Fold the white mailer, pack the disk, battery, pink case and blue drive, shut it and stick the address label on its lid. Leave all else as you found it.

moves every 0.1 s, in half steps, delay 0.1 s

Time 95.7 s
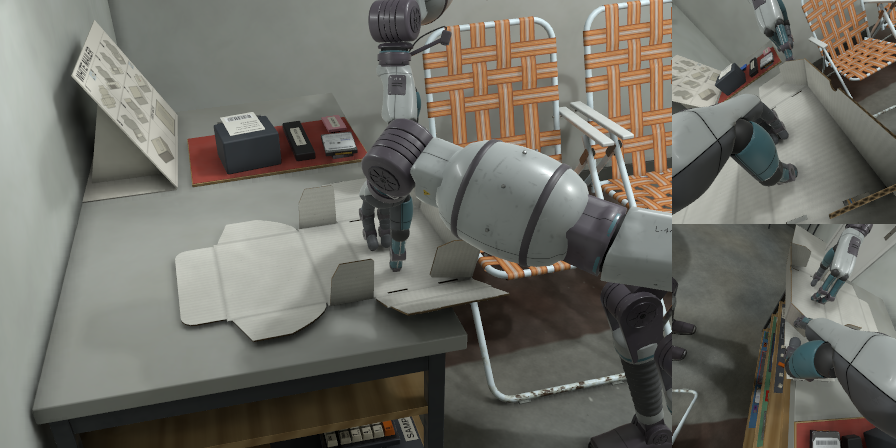C531 R528654584504596528485528405000t536602608i538678619m507550580e581569693 L516663505499600500527500404050t522478654i530408655m506407654e612621419

R498472407524486499500i499503495
R521482414527488499500i499501499 Lt501499499
R537498435524490499500i501498504
R540508458517492499500i502495508
R538516477512494498500i504495508
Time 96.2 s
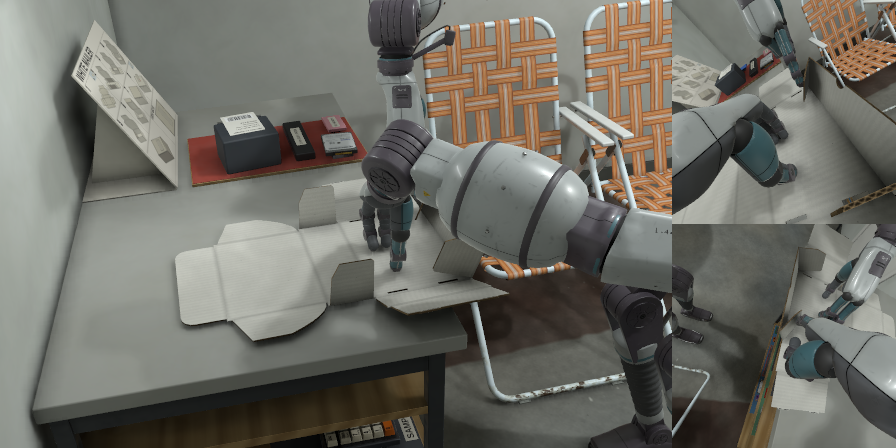C531 R531649566502588547495547412000t536602608i536679617m507550580e559571671 L516663505500600501527501404050t522477653i530407655m506407654e612621418

R532518485509496498500i504493509 Li500500499
R517512492i503494506
R506506495i503504495
Ri500505493
R497500500i498505493 Lt500497500m500501500
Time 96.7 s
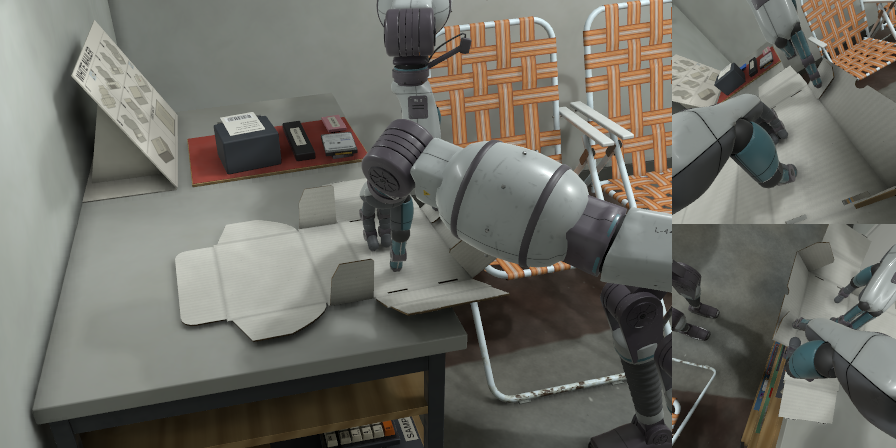C531 R536651563501586551497551414000t536602608i540677620m507550580e556573666 L516663505499600500527500404050t521477653i530406654m506407654e612621419

R483488501i496505493 Lt500492500i500504501m500502500
R468470502i496504494 Lt501487499i500507500m500504500
R460446511i497502497e497468502 Lt501487498i500508499m500504499
R466430522i500497503e504458515 Lt501494499i500507499m500502499
R479424535498504504500i502496505 Lt500501500i500504500m500499500
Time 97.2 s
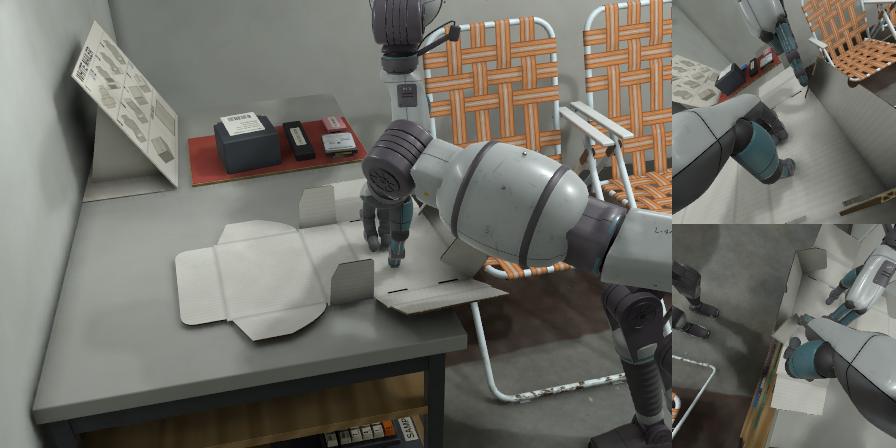C531 R529641565501586551497551414000t536602608i535681614m507550580e556567667 L516663505500600501527501404035t522466651i530409654m506411653e612621419

R498436545494508505500i503497505 Lt499506501i500502500
R517464566485520510500 Lt499507501i500501500m500498501
R535496582477532516500 Lt499507501
R547520595472540520500i500499501 Lt499507501i501500500m500498500
R550528595468542520500 Lt499508501
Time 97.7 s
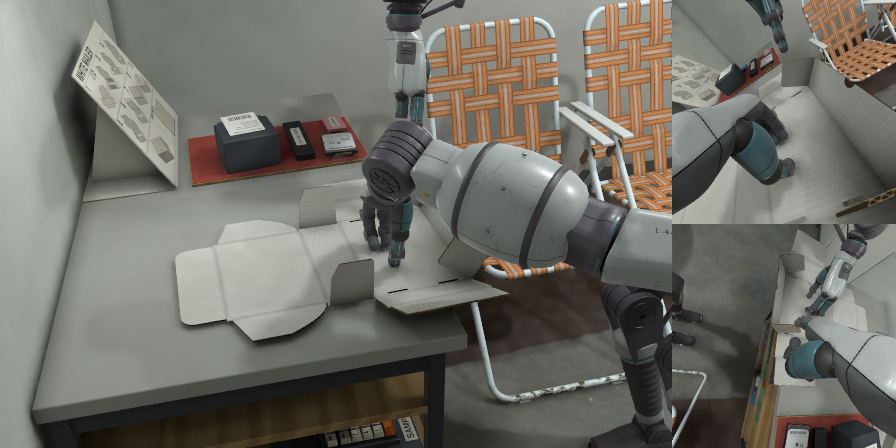C531 R533634579501592540479539410000t536602608i538678619m507550580e570563684 L516663505500600501527501404039t522468652i529408654m506409654e613621419

R550540588466546522500
R553556580463550524500
R553566560466546525500 Li500499501
R545564534471536521500
R534562511475528517500 Lt500505501
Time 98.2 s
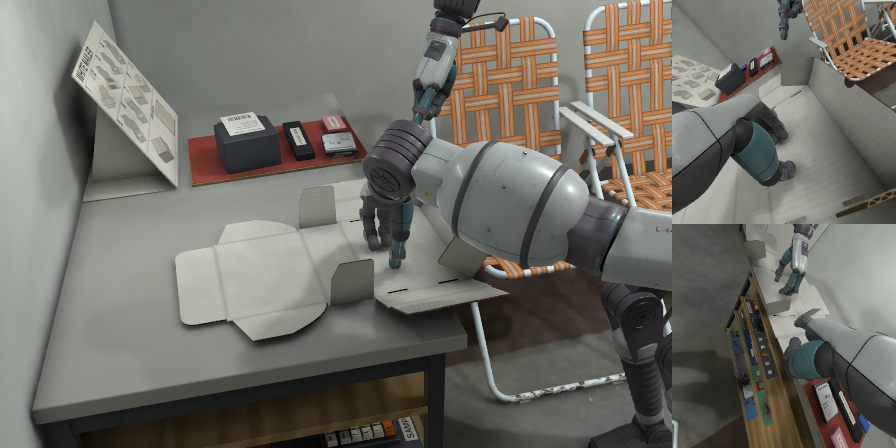C531 R547647598491599511438503422000t536602608i537677619m507550580e613557710 L516663505499600500527501404045t521473652i529408654m506407654e613621419

R530562502478526515500
R527562499480526513500
R527562492480526513500
R526564487480526513500
R523564484481526515500
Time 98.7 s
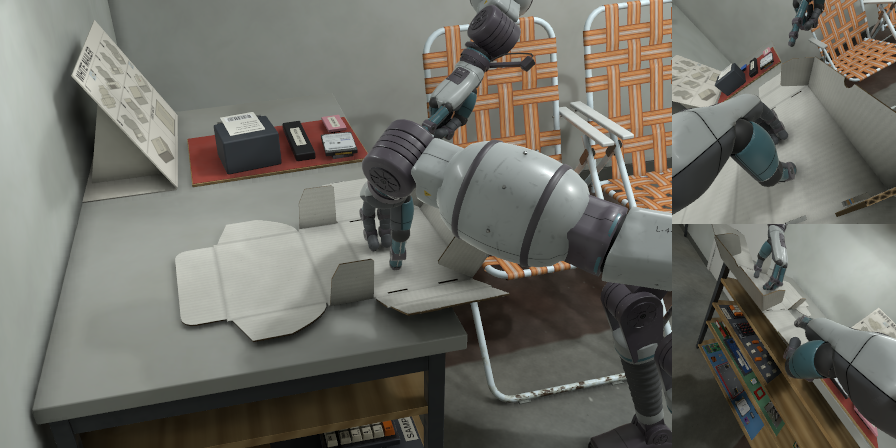C531 R553661597482598498423485438000t536602608i537677619m507550580e617558711 L516663505499600501527501404046t522474652i529408654m506407654e613621419

R521576481480528516500
R517602474477530516500e443590466
R513618472478528515500e435606457
R498606478486516511500e448590460
R491580489
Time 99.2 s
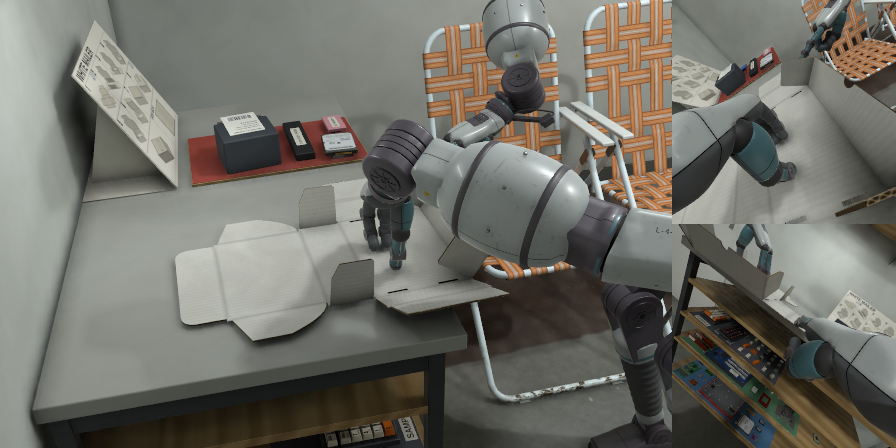C531 R557683591468594486414465462000t536602608i537677619m507550580e607575706 L516663505499600500527501404046t522474653i529408654m506407654e612621419

R490544497501502502500
hold
hold
hold
R477502493
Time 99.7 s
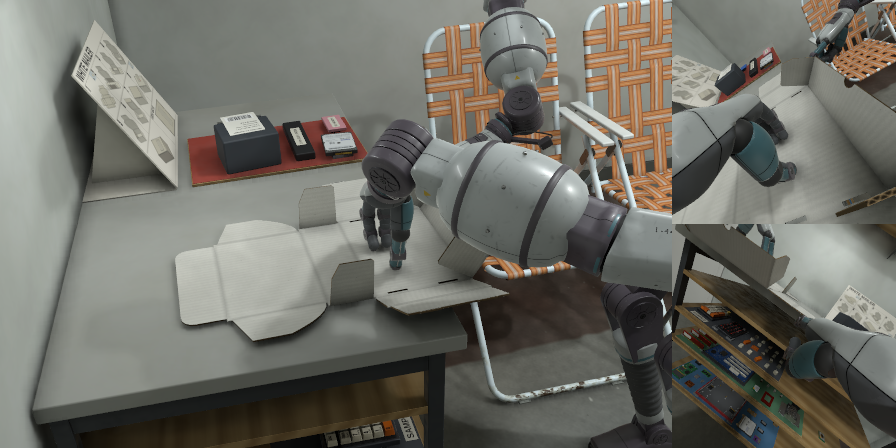C531 R556691590466593486414464463000t536602608i537677619m507550580e603583702 L516663505499600500527501404046t522474653i529408654m506407654e612621419

R454502488
R439500487
R443496492502498499500
R459470500502492496500
R476444511504484492500
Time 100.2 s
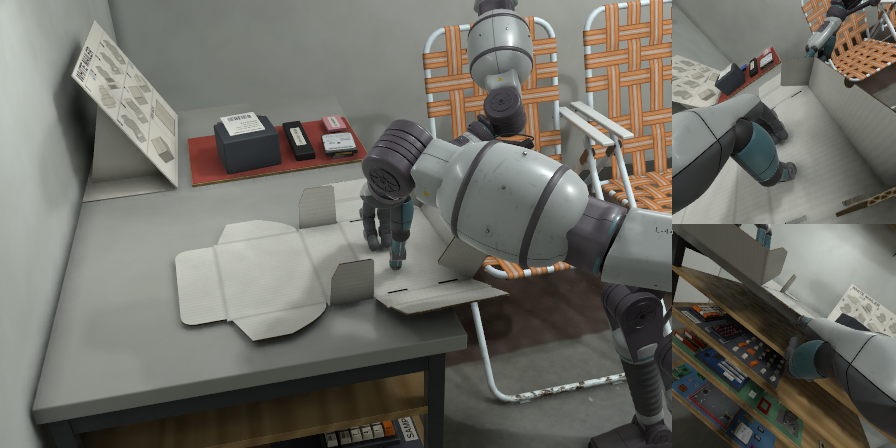C531 R544690588467593487415464462000t536602608i537677619m507550580e600584700 L516663505500600500527501404046t522474653i529408654m506407654e612621419

R479416519505470491500
R476404519507458487500
R473414511507460489500i501501499
R476436499504468492500i501502498
R479456493502474493500i501503497
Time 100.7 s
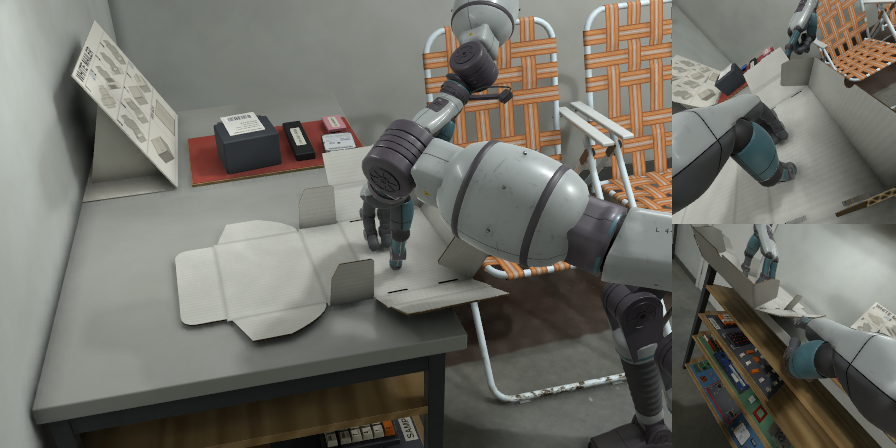C531 R540671592479597485426474438000t536602608i538677620m507550580e607566707 L516663505499600500527501404046t522474653i529408654m506407654e612621419

R481460492502476493500i500503497
R481460492503476495500i500502497
R480462491503476495500i500505493e483474495
R479466486503476495500
R476468483506474495500i501505493
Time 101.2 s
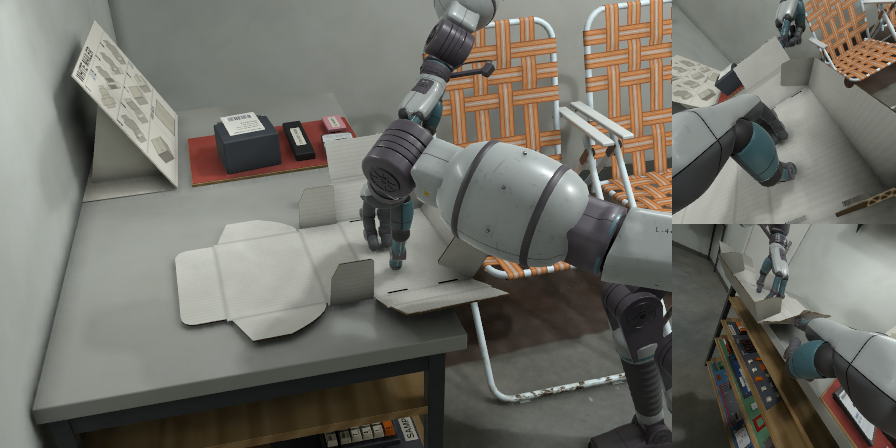C531 R536661590486598485439480423000t536602608i537679618m507550580e606561707 L516663505500600500527501404046t522474653i529408654m506407654e612621419

R477468480506472495500i501505493
R478470479506474495500i502505493
R477470465506470495500i503505493
R475470443509464495500i503503494
R477472432509466495500i502500500e413476452
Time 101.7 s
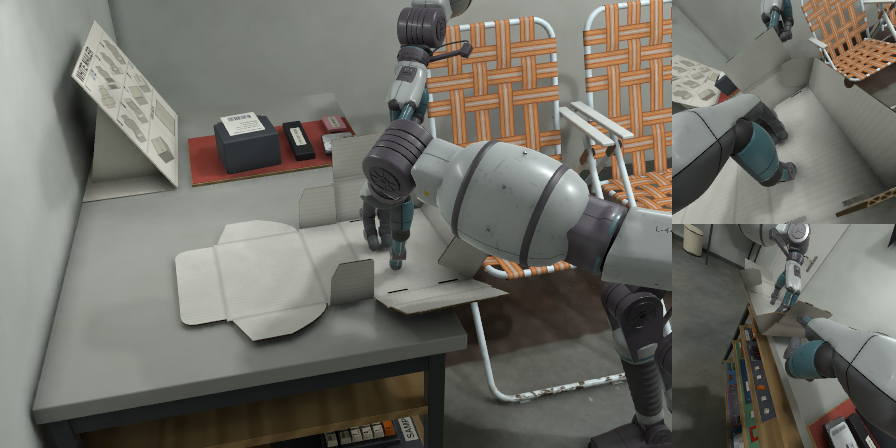C531 R530652582493599488462487408000t536602608i539685609m507550580e592554701 L516663505499600500527500404046t522474653i529408654m506407654e612621419

R481480434508472497500
R490490455505482496500i500500499
Ri498499502
R494498515i497496505
R488498543i496490513
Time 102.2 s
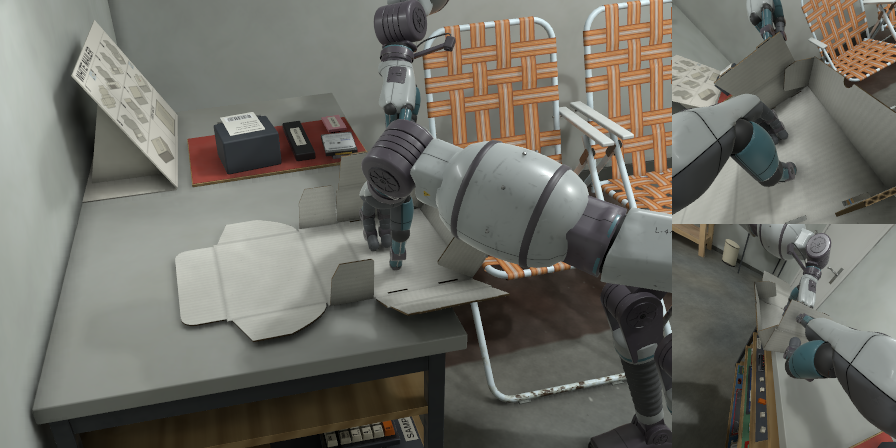C531 R527650573497600491475491404000t536602608i539684611m507550580e581552694 L516663505500600500527501404046t522474653i529408654m506407654e612621419

R480494572i496488514
R475494594i498486514
R470492608i501491508
R472490606i503501499e558498531
R473482585504498499500i503508492
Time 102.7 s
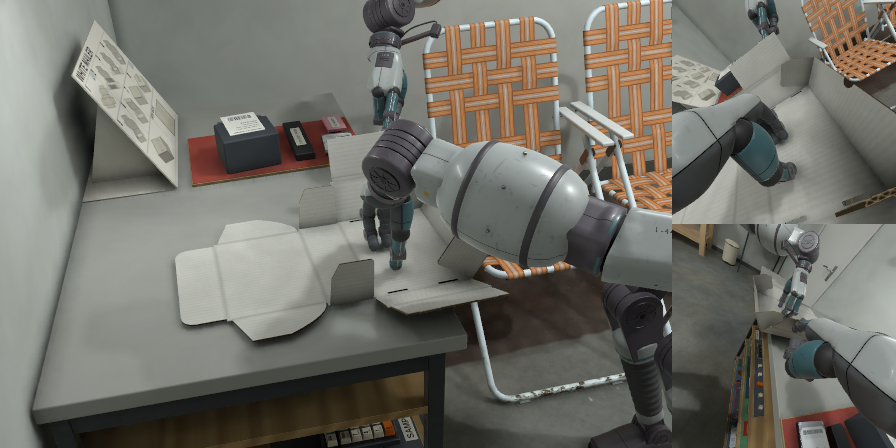C531 R522648594497600491475490404000t536602608i535667630m507550580e594554702 L516663505500600500527501404046t522474653i529408654m506407654e612621419

R478470556512494498500i501509491
R481450521525486496500i501506494
R481426492539478495500i500503497
R476408470550472496500
R475400459557470495500e393436432
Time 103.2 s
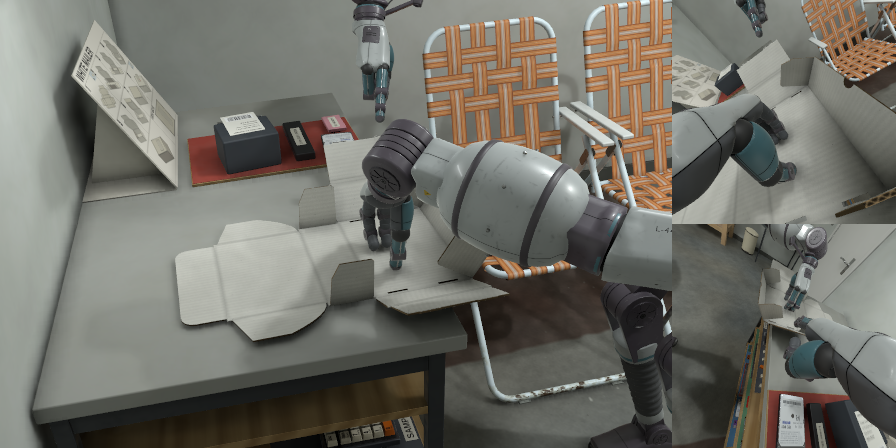C531 R517633603498599513489513401000t536602608i538677620m507550580e591548701 L516663505499600500527501404046t522474653i529408654m506407654e612621419

R478410456552472495500e394428424
R482428461543478496500
R490460475528486496500
hold
R496498498504500499500 L502516499
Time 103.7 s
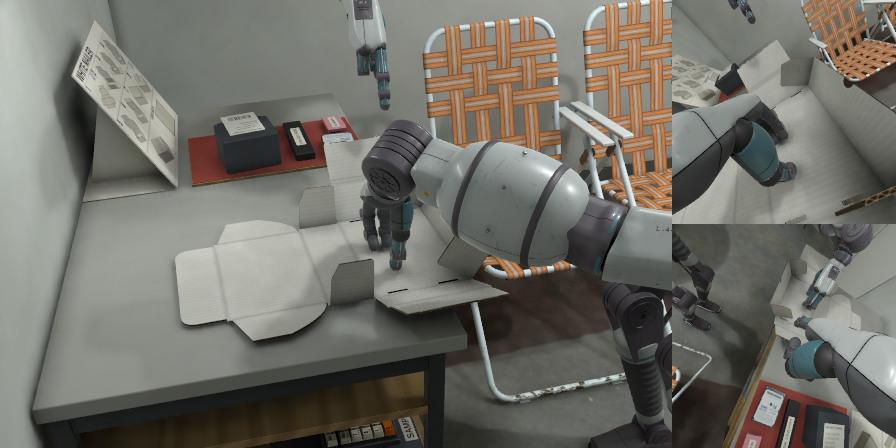C531 R513617597497591541506541409000t536602608i538677620m507550580e574537687 L516663505500600501527501404046t522474653i529408654m506407654e613620419

R497500500
hold
R502502493498498501500t493471529i496474522m500498527
R514504482495496507500t486428545i492439535m499527569
R528510465488492514500i493440530m498539570
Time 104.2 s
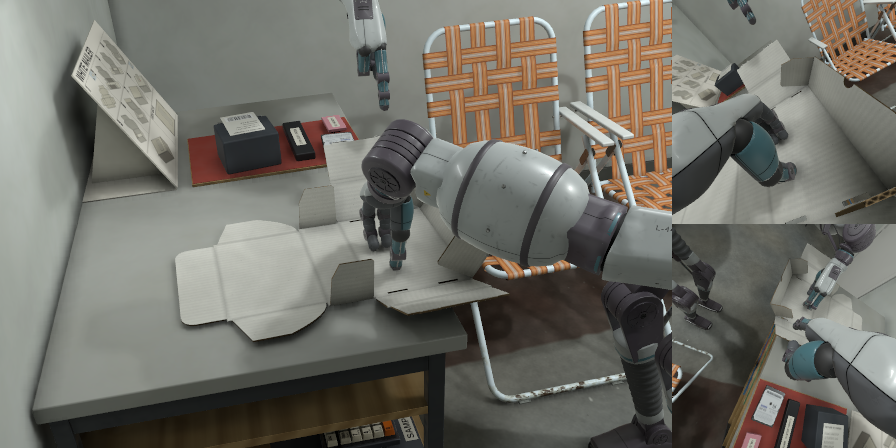C531 R514617596496591541506541409000t533590623i535664632m507546595e573536687 L516663505500600500527501404046t522474653i529408654m506407654e613620419

R546520446480488523500i496457514
R561530429475486530500t497480503i499480502
R568536418472484532500t499484500i500487500e530524528
R568536415470482534500t499487500i500489500m500501500e523524520
R568536418469480532500t499494500i500489500e520530515
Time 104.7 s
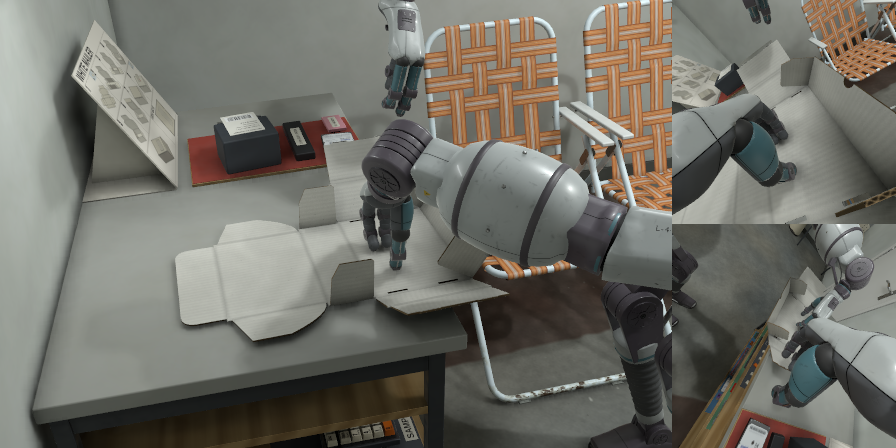C531 R528625577468593520509524403052t522522653i530603654m505586655e579542693 L516663505500600500527501404046t521474653i529408654m506407654e612621419

R566532419469482532500t500503500i500489500
R567534421469482532500t500509500i500489500
R565532421471482531500t500505500i500494500
R551530429476484527500t500504500i500495500
R532532441481488521500t500503500i500496500
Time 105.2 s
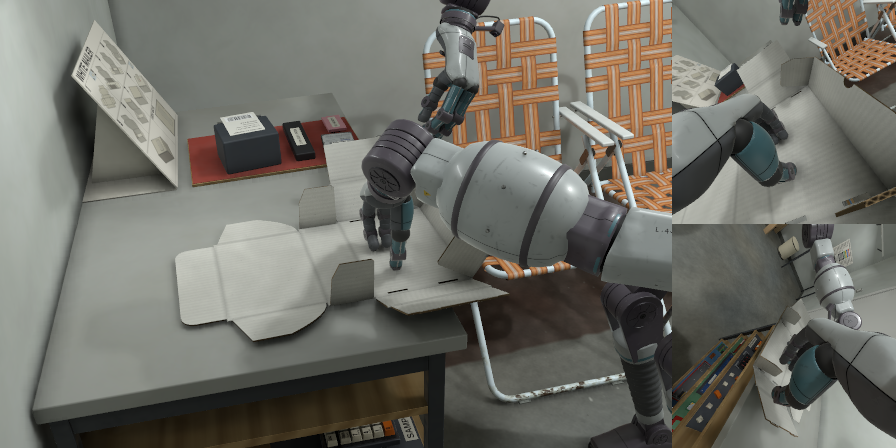C531 R541631558445584495518507402041t521527653i530590655m506586655e581550694 L516663505500600500527501404046t522474653i529408654m506407654e612621419

R509538457486490514500m500498499
R491546469490494510500t501513497i500491498m500495498
R474550480t500501500i500499500m501500500e481530482
R466550486m500502501e477518480
R460548491i500504501m500503501
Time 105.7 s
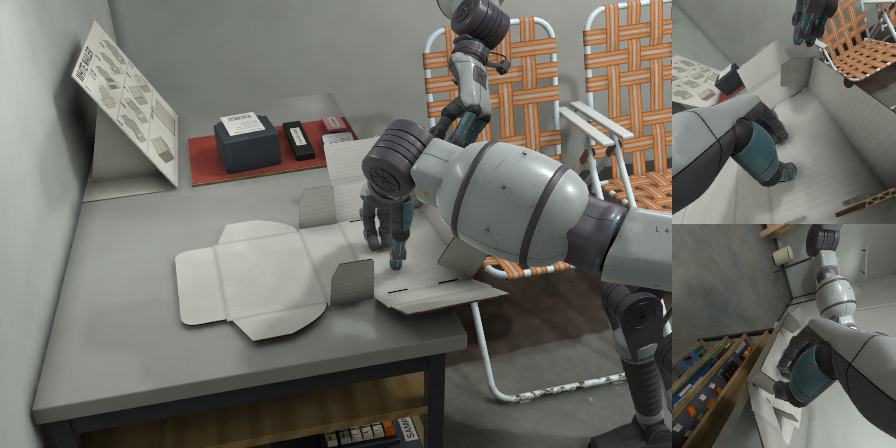C531 R541640549438577486523500403030t522534652i530583654m506584654e576561690 L516663505500600500527500404047t522475653i529408654m506407654e612621419

R461548493
R465542495
R471536495
R483522495
hold
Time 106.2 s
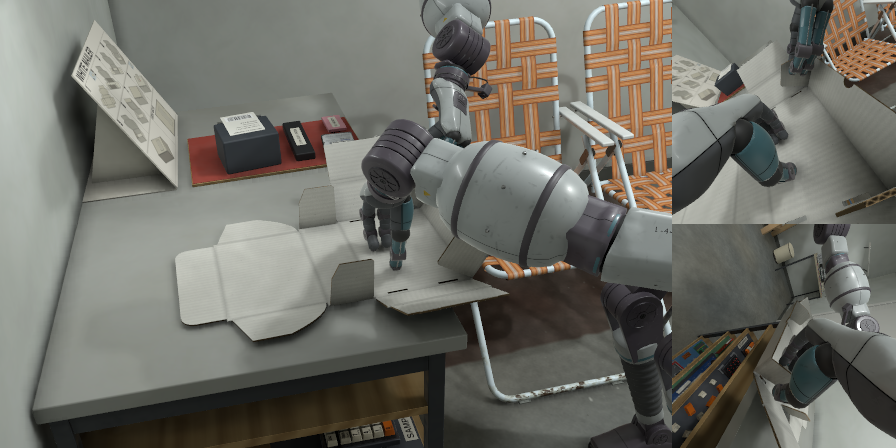C531 R532651548438577485523500403036t521530653i530586655m506586654e571565685 L516663505500600500527501404047t522475653i529408654m506407654e612621419

hold
Rt500501500
R497502500t500504500i500496500m500496500 L502512499
Rt500505500i500495500m500495500 L502504499t500503500i500498500m500498500
Ri500495500m500495500 L502478493t500504500i500497500
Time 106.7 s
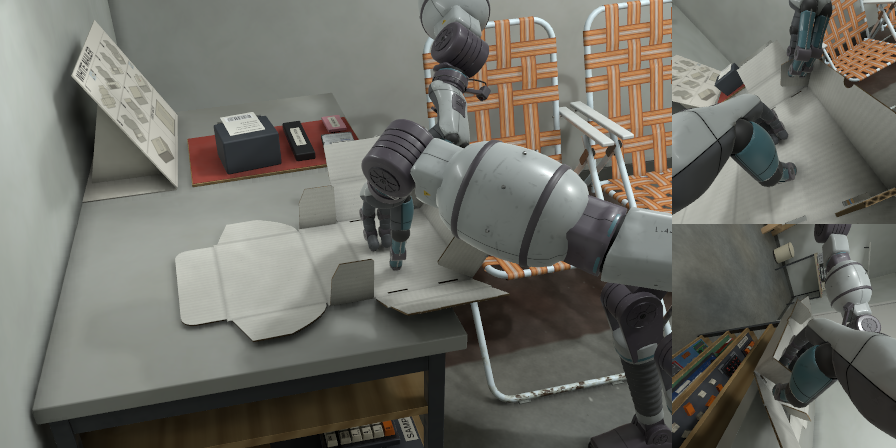C531 R532651547438577485523500403032t521532653i530584655m506584654e571566685 L516663505500600500527500404047t522475653i529408654m506407654e612621419

Rt500504500i500495500m500495500 L500446487t500504500
Rt500503500i500495500m500495500 L496410482500500500500m500499500
Rt500503500i500495500m500495500 L495394481e478454479
Rt500503500i500495500m500495500 L491400479500500497500e476452483
Rt500504500i500495500m500495500 L480418475501502494500e473458491
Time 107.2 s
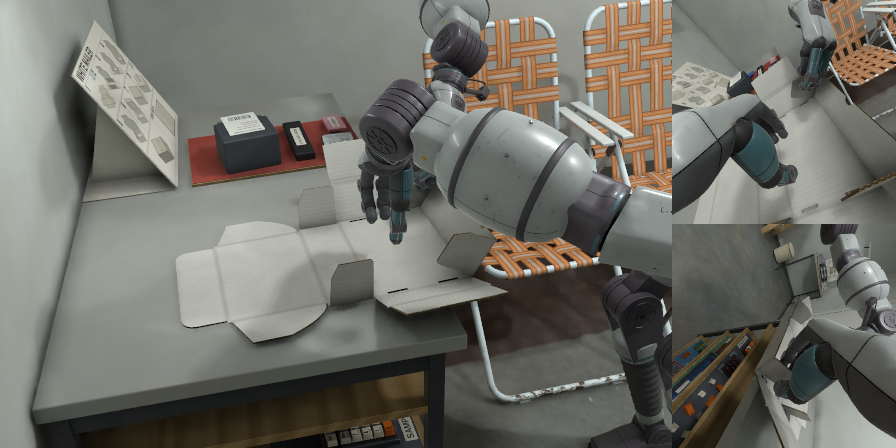C531 R532651547438577485523500403019t522537653i530576655m506576655e571566685 L516645501500600500527500404053t522479653i529405654m506405654e610615415

Rt500504500i500495500m500495500 L470444468503502490500
Rt500504500i500495500m500495500 L461468460503502485500
Rt500504500i500494500m500495500 L444494445505502478500
Rt500504500i500494500m500495500 L427514430507502474500
Rt500504500i500495500m500495500 L418528419508502471500
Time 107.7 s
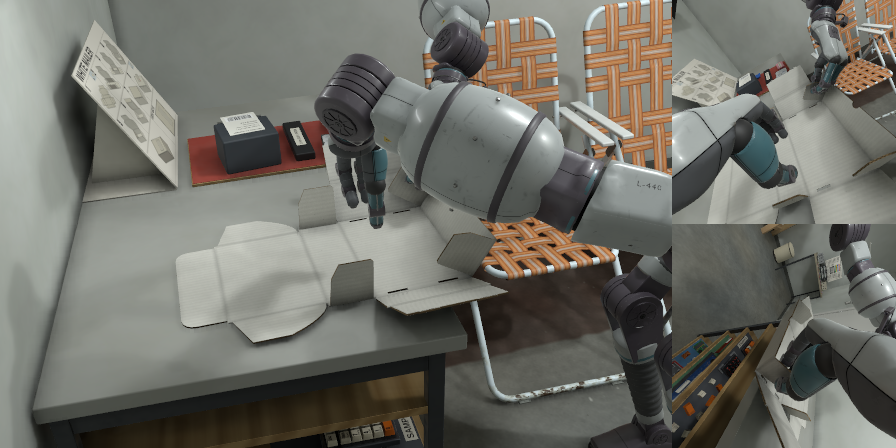C531 R532651547438577485523500403006t522543653i530569655m506569655e571566685 L506635491512599503525500403054t522479653i529405654m506405654e601607416

Rt499504500 L421530423506502472500
Rt500506498i500494498m500498499 L443530438504502476500
Rt502519493i499486494m500495497 L468534459500502484500
Rt504531486i499478489m501491494 L493542478498502491500
Rt505534484i499477488m501490494 L508550491498500497500
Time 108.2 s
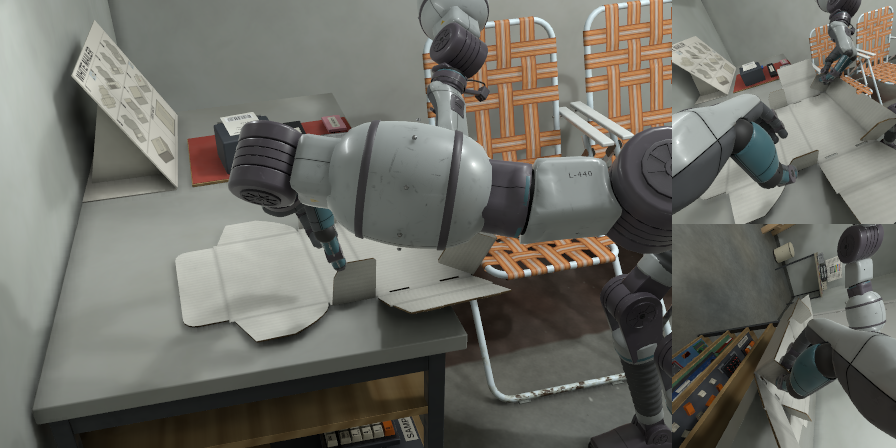C531 R532651547438577485523500403000t521546653i529565655m506565654e571566685 L493642475532594509523501403054t522479653i529405654m506405654e587600428

Rt505534484i499476488m501489494 L519558498
Rt504533485 L521560501e521524491
L520558502
L518550504500500500500
L511532504
